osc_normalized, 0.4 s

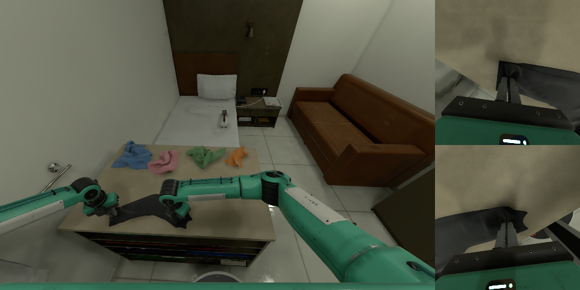R 416 174 832, 0 0 -100, -49 -87 0, 3. L 422 488 832, -1 -1 -100, 43 -90 0, 4. Base. Head 0 42. Camera 138 4 1521, 74 0 -67, 0 -100 0

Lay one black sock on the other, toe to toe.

[-0.025, 0.005, -0.092, 0.000, 0.000, 0.000, 1.00, -0.027, 0.001, -0.094, 0.000, 0.000, 0.000, 0.89, 0.000, 0.000, 0.000, 0.000, 0.000]
